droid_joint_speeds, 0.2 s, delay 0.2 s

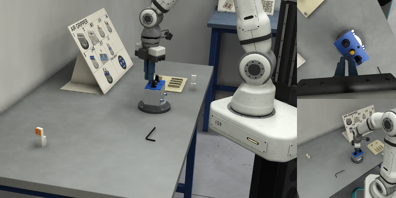R joints 57 12 129 0 39 -66, 267 -322 122, 0 0 -100, -16 99 0, 8. Torso joints 506. Base. Camera 1235 954 681, -56 -74 -37, -80 59 4

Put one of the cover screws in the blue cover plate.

[0.00, 0.05, 0.00, 0.00, -0.05, 0.00, 1.00, 0.000, 0.000, 0.000, 0.00]
